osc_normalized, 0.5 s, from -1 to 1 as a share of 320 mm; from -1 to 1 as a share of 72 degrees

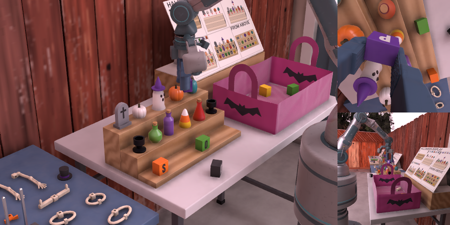R 538 150 217, 0 -1 -100, -73 69 -1, 38. Base. Camera -345 1408 861, 54 -72 -43, -80 -60 -1

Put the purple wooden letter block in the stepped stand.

[-0.114, 0.353, -0.138, 0.001, -0.002, -0.484, 0.39, 0.000, 0.000, 0.000]
